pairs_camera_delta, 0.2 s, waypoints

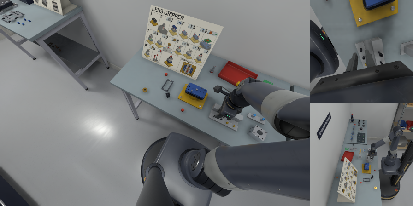R 325 55 585, 0 44 90, 50 -78 38, 25. Base. Head 30 64. Camera 611, 0 -44 -90

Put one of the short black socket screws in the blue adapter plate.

position x=+0 y=+1 z=+2 rotation rx=-0.1 ry=+0.2 rz=-0.1 | base forward=+0 left=+0 turn_left=+0.0 | head pan=-0.1 tilt=-0.1
